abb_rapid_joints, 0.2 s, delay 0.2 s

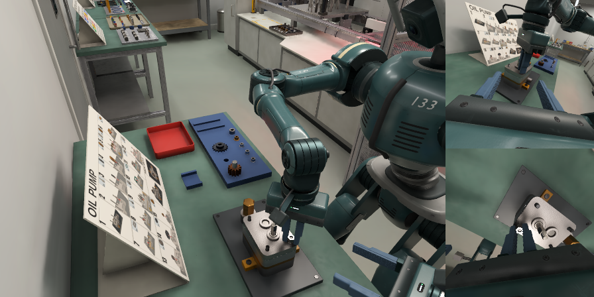R joints 94 -4 -90 74 -86 91 -149, 441 102 105, 0 1 -100, 72 -69 -1, 12. L joints 63 92 -88 123 8 32 -119, 395 220 138, 45 -88 -13, -89 -45 -1, 75. Torso joints 369. Base. Camera 725 446 631, -29 -76 -57, -93 37 -2
T_ROB_R: MoveAbsJ [93.9,-3.8,-89.7,73.7,-86.1,90.6,-148.8], vmax, fine, tool0;
T_ROB_R: g_MoveTo 12.5;
T_ROB_L: MoveAbsJ [63.0,91.9,-88.3,122.6,7.8,31.7,-119.4], vmax, fine, tool0;
T_ROB_L: g_MoveTo 75.0;
Set_torso [369.4];
Set_base [0.0,0.0,0.0];

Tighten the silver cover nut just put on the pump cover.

T_ROB_R: MoveAbsJ [94.3,-3.6,-90.3,74.0,-85.8,90.1,-117.2], vmax, fine, tool0;
T_ROB_R: g_MoveTo 6.3;
Set_base [0.1,0.0,0.0];
